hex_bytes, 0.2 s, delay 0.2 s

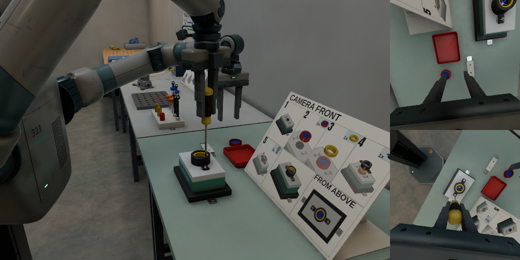R 29 256 772, 0 100 0, 76 0 65, 29. L 123 373 1060, 0 100 0, -95 0 -30, 56. Base. Camera 511, 0 37 93, 100 1 0

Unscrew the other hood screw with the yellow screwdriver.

7F57FC863800800800D8E80080080080080080090F800800800
